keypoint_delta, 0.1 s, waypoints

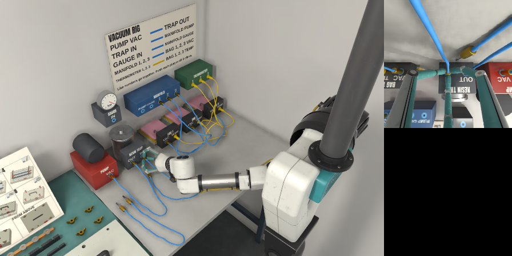R -210 1063 1056, -61 48 63, -79 -44 -43, 10, tips 0 -12 197, 11 6 198, -8 5 197. Base. Camera 1101, 0 64 77, 100 0 0

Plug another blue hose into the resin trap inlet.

R493500508517512508485494491t500524490i467481482m530482484 B500500500
